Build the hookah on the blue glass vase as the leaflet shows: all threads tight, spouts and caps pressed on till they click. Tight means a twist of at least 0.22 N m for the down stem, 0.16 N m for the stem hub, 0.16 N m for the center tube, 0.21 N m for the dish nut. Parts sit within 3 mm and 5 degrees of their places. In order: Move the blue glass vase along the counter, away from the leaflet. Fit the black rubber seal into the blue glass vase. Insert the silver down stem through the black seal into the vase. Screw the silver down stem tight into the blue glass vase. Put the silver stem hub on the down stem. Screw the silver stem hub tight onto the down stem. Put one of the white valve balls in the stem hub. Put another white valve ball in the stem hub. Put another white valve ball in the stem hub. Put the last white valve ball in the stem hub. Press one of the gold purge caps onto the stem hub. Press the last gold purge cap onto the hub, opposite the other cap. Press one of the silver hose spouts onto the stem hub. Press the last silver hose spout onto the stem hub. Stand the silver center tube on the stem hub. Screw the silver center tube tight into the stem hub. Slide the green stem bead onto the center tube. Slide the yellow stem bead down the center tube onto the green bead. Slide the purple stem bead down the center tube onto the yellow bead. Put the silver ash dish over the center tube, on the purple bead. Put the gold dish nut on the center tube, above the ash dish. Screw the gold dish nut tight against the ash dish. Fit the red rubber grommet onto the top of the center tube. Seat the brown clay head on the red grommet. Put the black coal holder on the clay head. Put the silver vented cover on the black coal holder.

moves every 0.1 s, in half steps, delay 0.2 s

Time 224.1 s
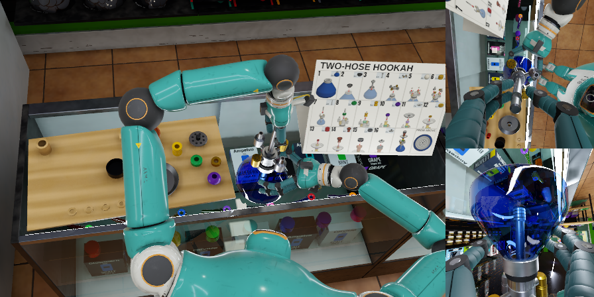C559 R549780404413541528469501405090t500448647i512561648m488548647e657764340 L546734404514599504525501403019t500518645i512482647m488482647e468694389

L500500497519412474500e473464464
L503502497524412478500
L504502495527410483500
L505504497526410488500
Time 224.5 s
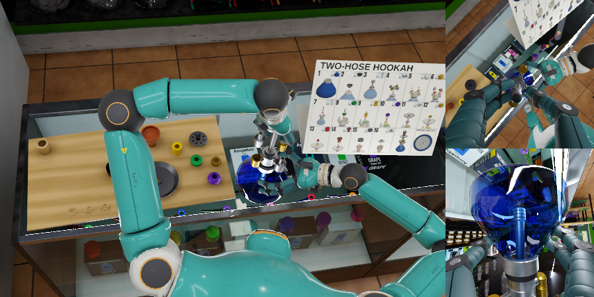C559 R549780404413541528469501405090t500448647i512561648m488548647e657764340 L546734404522593530579501439019t500518645i512482647m488482647e460688383

L507502501526410493500
L507502504525410498500e605456465
L507502504522410502500e614466462
L507502504516410503500t500495500i500506499m500505500
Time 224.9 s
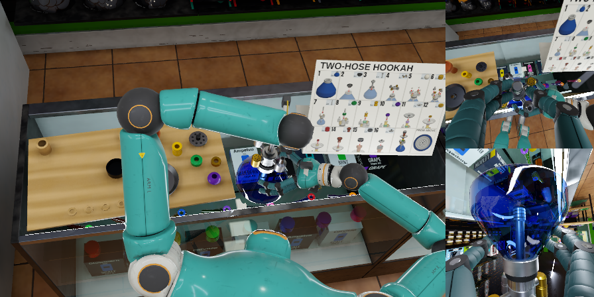C559 R549780404413541529469501405090t500448647i512561648m488548647e657764340 L547735404499583556600500502019t500518645i512482647m488482647e471678376

L506502505510410503500
L505504507506430502500i500506500m500505500
L502502504502466501500t500495500i500499500m500505500
Lt500496500i500499500m500505500
